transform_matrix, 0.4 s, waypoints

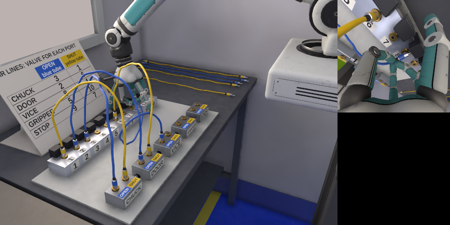R 650 73 936, -22 3 -98, -5 -100 -2, 4, tips 0 -8 134, 93 -30 143, 4 10 133, -7 8 134, -94 -30 143. Base. Camera 55 900 1442, 42 -77 -47, -88 -47 -1
matrix: 0.974 -0.046 -0.220 0.650 -0.041 -0.999 0.026 0.073 -0.221 -0.016 -0.975 0.936; gripper: 0.004; thumb: 0.000 -0.008 0.134; index: 0.093 -0.030 0.143; middle: 0.004 0.010 0.133; ring: -0.007 0.008 0.134; little: -0.094 -0.030 0.143
base: 0.000 0.000 0.000

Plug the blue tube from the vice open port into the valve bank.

matrix: 0.994 -0.012 -0.107 0.669 -0.012 -1.000 0.007 0.072 -0.107 -0.006 -0.994 0.954; gripper: 0.000; thumb: 0.000 -0.001 0.129; index: 0.089 -0.029 0.145; middle: 0.003 0.004 0.129; ring: -0.003 0.004 0.129; little: -0.089 -0.029 0.145
